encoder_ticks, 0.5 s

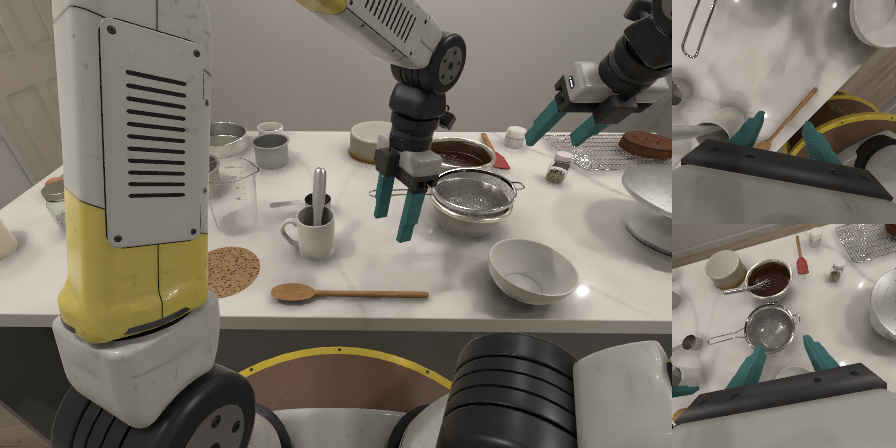R joints -63 -39 -57 117 -50 55 18, 501 -359 275, 57 0 -82, 0 -100 0, 65. L joints -25 21 18 107 -16 65 -14, 434 -93 144, -5 9 -99, -90 -43 1, 65. Camera -50 -1 506, 80 1 -60, 1 -100 0
1334,1610,1397,3379,1474,2677,2248,65,1760,2288,2248,3266,1864,2793,1894,65

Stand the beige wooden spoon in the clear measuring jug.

1334,1610,1397,3379,1473,2676,2248,65,1784,2274,2290,3427,1809,2638,1717,65
